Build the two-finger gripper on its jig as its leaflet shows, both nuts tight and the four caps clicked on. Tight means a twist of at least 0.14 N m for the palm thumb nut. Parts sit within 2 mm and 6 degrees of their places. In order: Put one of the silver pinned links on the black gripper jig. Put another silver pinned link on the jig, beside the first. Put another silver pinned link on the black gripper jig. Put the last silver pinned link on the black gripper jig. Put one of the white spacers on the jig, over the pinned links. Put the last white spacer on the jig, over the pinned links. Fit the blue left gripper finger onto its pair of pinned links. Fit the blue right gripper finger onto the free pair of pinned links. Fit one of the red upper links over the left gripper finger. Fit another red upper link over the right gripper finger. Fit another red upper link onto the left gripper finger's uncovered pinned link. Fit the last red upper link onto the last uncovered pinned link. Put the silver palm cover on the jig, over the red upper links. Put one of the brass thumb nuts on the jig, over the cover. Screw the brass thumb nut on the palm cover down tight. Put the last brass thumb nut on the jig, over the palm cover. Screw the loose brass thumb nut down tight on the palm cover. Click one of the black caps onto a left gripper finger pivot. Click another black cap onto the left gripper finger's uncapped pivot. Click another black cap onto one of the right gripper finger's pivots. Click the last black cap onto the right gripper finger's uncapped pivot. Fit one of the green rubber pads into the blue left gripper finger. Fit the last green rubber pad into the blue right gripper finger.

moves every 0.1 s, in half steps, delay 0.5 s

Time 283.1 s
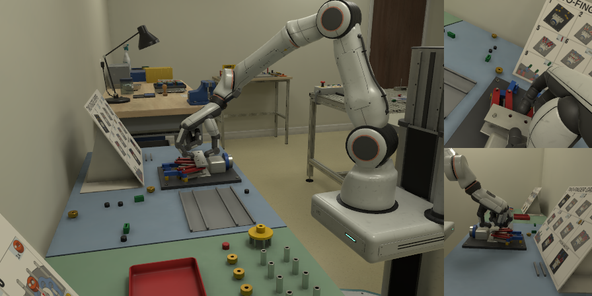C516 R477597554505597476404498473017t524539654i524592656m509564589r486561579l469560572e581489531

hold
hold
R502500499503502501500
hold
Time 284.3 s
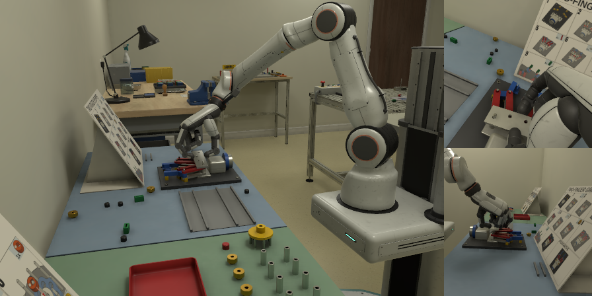C516 R477597554506595470404498472018t524539655i524591656m509564589r486561579l469560572e579490534

hold
hold
hold
R502502499502502499500
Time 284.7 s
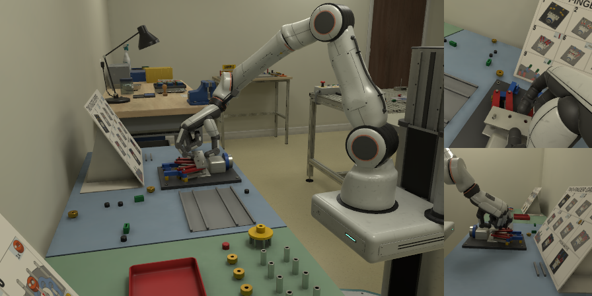C516 R477597554507594466404497473018t525539654i524591656m509564589r486561579l469560572e578491535

R502500496504504500500
R501502497503498501500
R499502498497492499500
R500504500494498499500
R503504501494504499500
R501506502494504499500
R500506500493500497500
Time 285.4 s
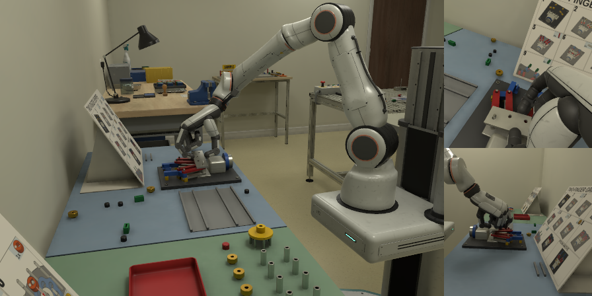C516 R477597554506595468403498475018t524539654i524592656m509564589r486561579l469560572e578491534

R500506500494498499500
hold
hold
hold
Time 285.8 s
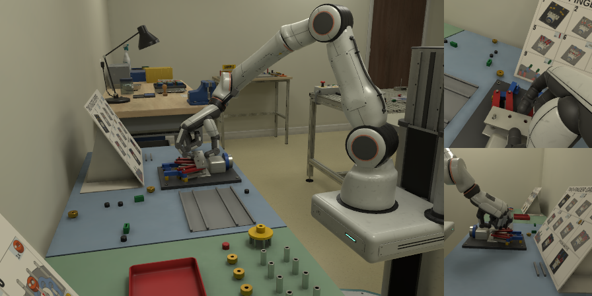C516 R477597554507594465404498473018t524539654i524591656m509564589r486561579l469560572e577491535

hold
hold
hold
hold
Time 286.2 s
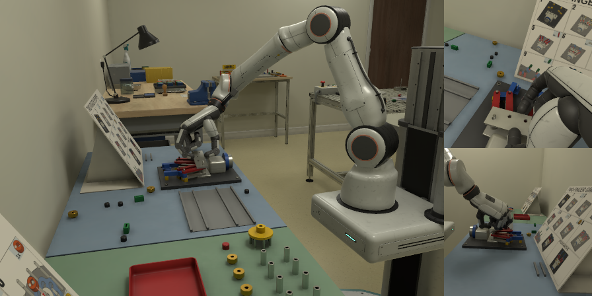C516 R477598554508592462404497473018t525538654i525591656m509564589r486561579l469560572e576492537

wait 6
Rt499509497
hold
hold
hold
R503504498504504500500
R502502496
R500502496502496499500
R498504497497490499500
R499504498494496499500
R503506501494506499500
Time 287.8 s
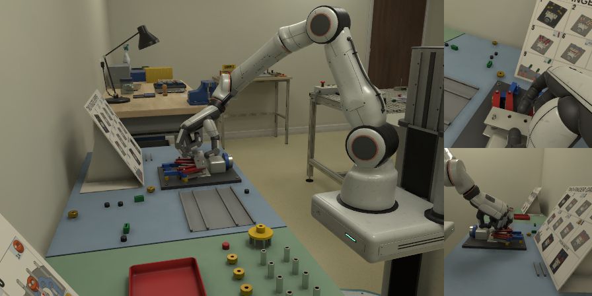C516 R477598554508592462404497473018t525538654i525591656m509564589r486561579l469560572e576492537

R503506501494506499500
R501506502494500499500
hold
hold
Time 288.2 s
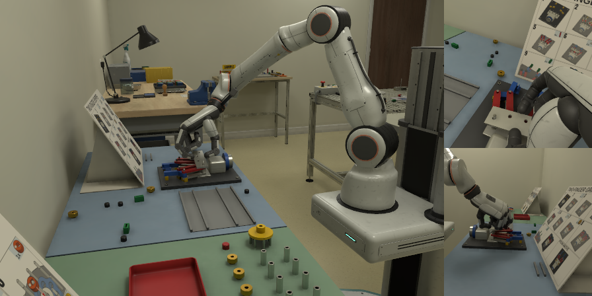C516 R477598554509593463404498472018t524538655i525591656m509564589r486561579l469560572e575492537

R502504499t500507498i501494498
R502502499t500502499i500498499
R502500499t500499500i500501500
Rt500498500
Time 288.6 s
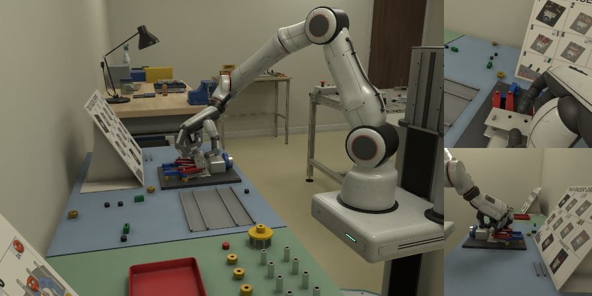C516 R477598554509591459404498473018t524538654i525591656m509564589r486561579l469560572e575493538

Rt500497500i500502500
Rt500497500i500503500
Rt499494501i499507500m500499503r500499502l500499502
Rm500499508r500500505
Rm500497511r500498506l501497507
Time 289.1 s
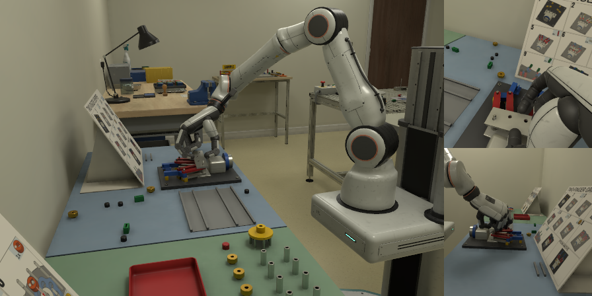C516 R477598554509591459404498473019t524537654i525591656m509564589r486561579l469560572e575493538

Rm500498510r500497510l502496506
R502494499m500500508l501498507
R502482496t499499500m500501505r500501504l501499505
R503476493506500501500t500501500i500501501m500501503r500500503l500501504
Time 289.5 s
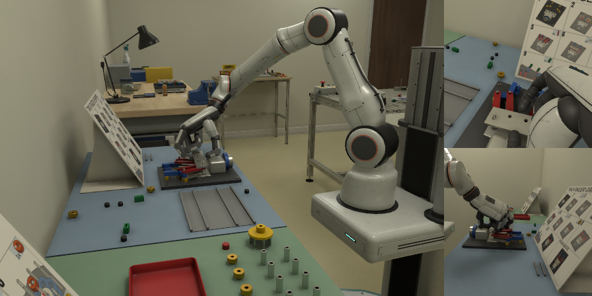C516 R477598554509591459404498473025t524533654i524596656m509563590r486561580l468559573e575493538

R504484488512500504500t500502500m500500502l501500503
R505496482518500505500
R506500480520500506500t500502500r500499501
R506500480520500506500
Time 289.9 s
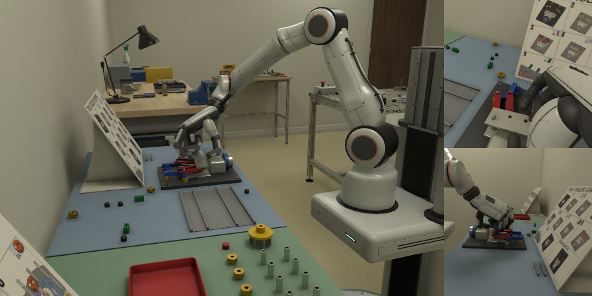C516 R477597554510591459404498474028t523531655i524599656m509561603r486557591l470555581e575493538

R506498480520500506500
R506498480522500505500
R506498480523500507500
R505500482521500508500
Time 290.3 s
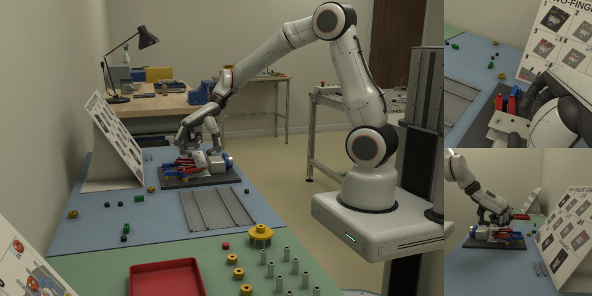C516 R478595552507595468404498473027t523532655i524600657m509562605r486558593l470555584e579490533

R505500482520500506500
R507500481520500506500
R507500481520500506500
R507500481520500506500
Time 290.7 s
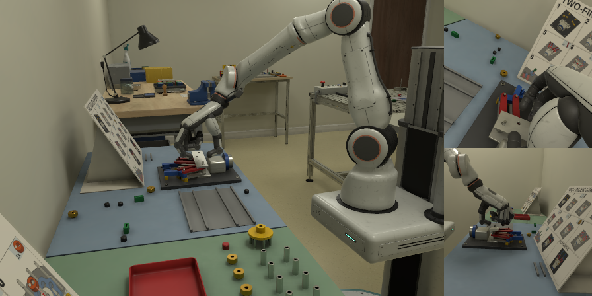C516 R479595548503599484404498473026t523533655i524600657m509562605r486557593l470555584e586487526

R505500485515500505500
R504500491509500504500
R502500496506500501500
hold
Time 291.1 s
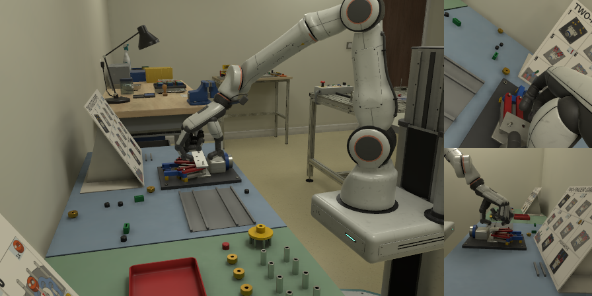C516 R480595545498600502404498473026t523533655i524600657m509562605r486557593l470555584e596484518

hold
R500500500
R500504500
R500514500
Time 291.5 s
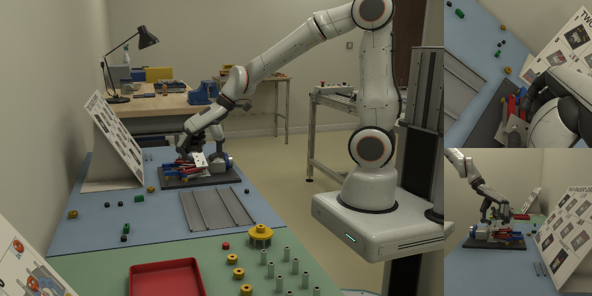C516 R480596544495599510404498473026t523533655i524600657m509562605r486557593l470555584e600484516

R501518502
R501516502
R502508499
R502504499
hold
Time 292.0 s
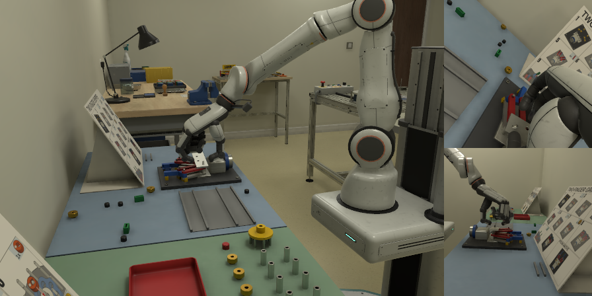C516 R480596544495599510404498473026t523533655i524600657m509562605r486557593l470555584e600484516

hold
hold
Rt501506500i500495500
hold
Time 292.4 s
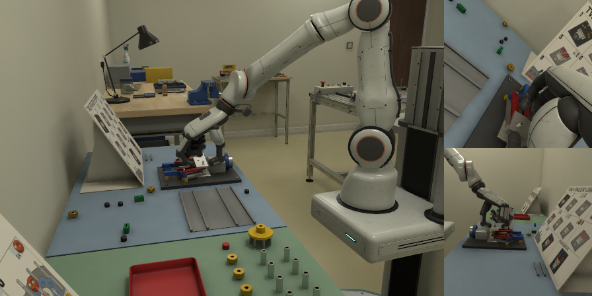C516 R480599544495599510404498473026t523533655i524600657m509562605r486557593l470555584e598484517

R500498500i501495500
Rt501503500i501495500
Rt500497500i501495500
Ri500495500
Rt500499499i500499499
Rt500504498i500497498m500500499r500500499l500500499
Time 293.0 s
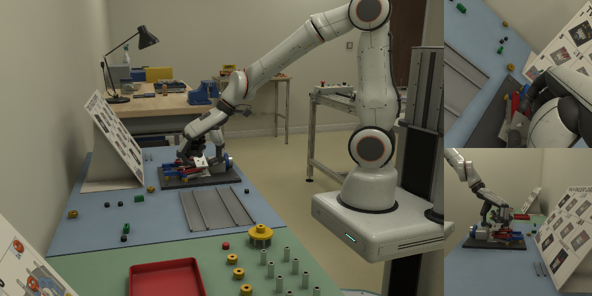C516 R480600544495599510404498473019t524538655i524595657m509562605r486557593l470555584e598484517

Rt500505498m500500496r500501497l500501497
Rt500505499i500496499m500500495r500500496l500500496
R503498501i501495499m500500495r500500496l501500496
Rt501506499m500500496r500500496l501501497
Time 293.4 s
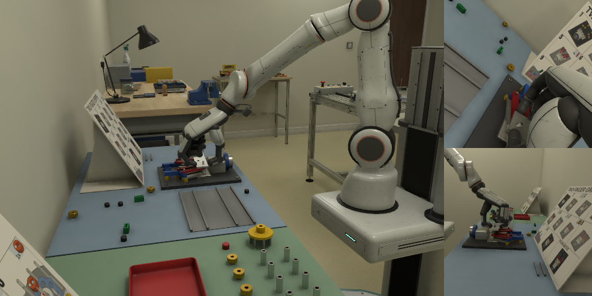C516 R480599544495599510404498473019t524536655i525591657m509562605r486557593l470555584e598484517

Ri501493498m500500496r500501496l501501497
Rt500507498i501493497m500500496l500501497
Ri501492497m500500496r499501497l500501497
Rt500508497m500501496r499501497l500501497
Rt501509497i502491496m500501497r499501497
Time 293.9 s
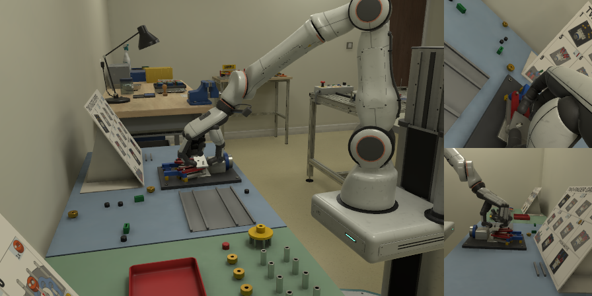C516 R480599544495599510404498473017t524538655i524591657m509562600r486557589l470556581e598484517

R501500502497498499500i502490496m500501497r500501497l500501498
R501498502494498499500
R501496502492500498500t500510497m500501497r500502498l500501498
R501494502490502499500
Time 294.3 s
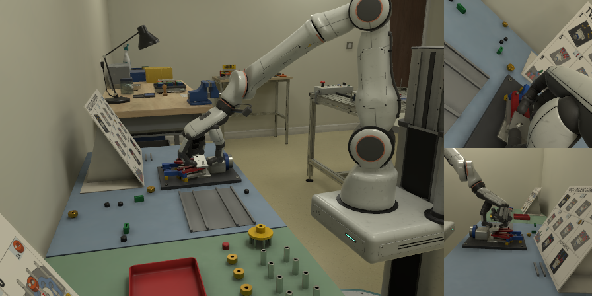C516 R480599544495599510404498473017t524538655i524591657m509562595r486558585l470558576e598484517

R499490503489500498500
R499490503488500496500r500501498
R500492504488500496500
R499494503488500496500
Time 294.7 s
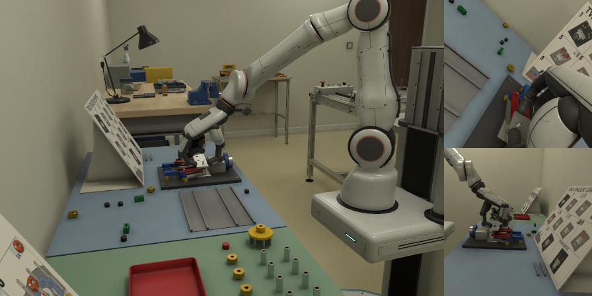C516 R480599544496600508404498472017t524538655i525591657m509563591r486559582l469559574e597484517

R499494503489500498500
hold
hold
R502502499
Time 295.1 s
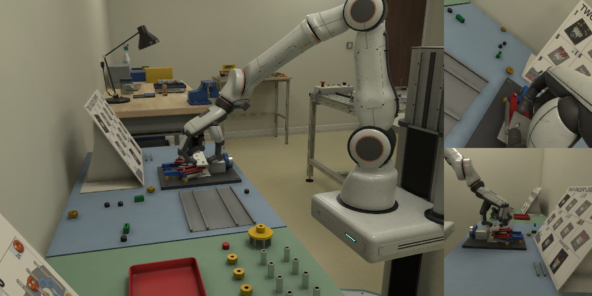C516 R480598544498600500404498473017t524538655i525591657m509564589r486560580l469559573e595485519

R502506499503500501500
R502506499
R502506499
R502506499
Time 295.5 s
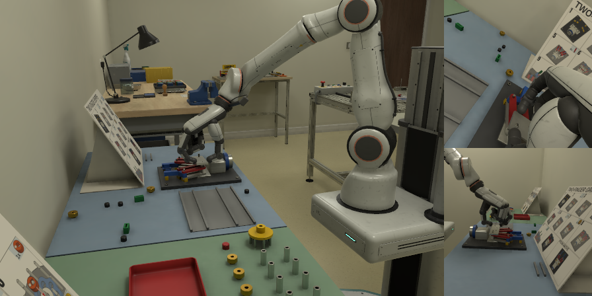C516 R480597544500600492404498473017t524539655i525591657m509564589r486561580l469559573e593485520

R502504499
hold
hold
Rt501507497i501492497
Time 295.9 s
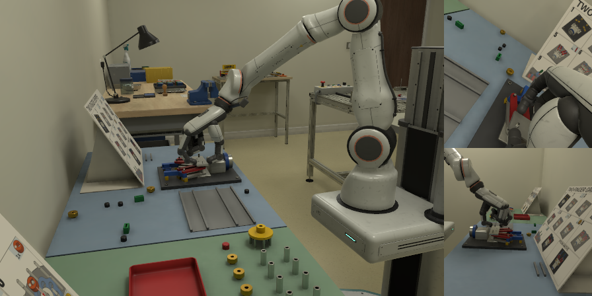C516 R480598544499600494404498473017t524539655i525591657m509564589r486561580l469559573e592485520

Rt500502499i500497499
Rt500499500i500501500
Rt500498500i500502500
Rt500497500i500503500
Rt499496500i499506500m500499503r500499502l500499502
Rt500499500i499504500m500499508r500499505l501497504
Ri499502499m500499508r500498505l501497508
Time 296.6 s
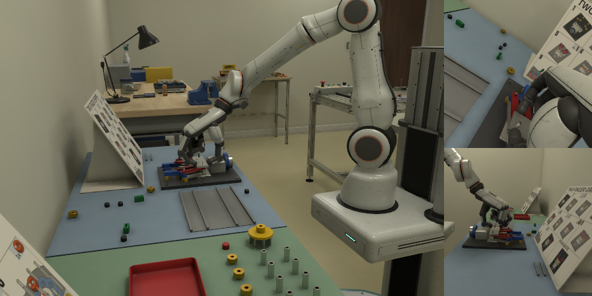C516 R480599544499600494404498473017t524538655i525591657m509564589r486561580l469559573e592485521

R500498500m499500509r500498509l501499505
R500484500t500501499m499500508l501499503
R499470498500502500500m500499507r500499507l501500502
R487462487500510500500r500500503l500500502
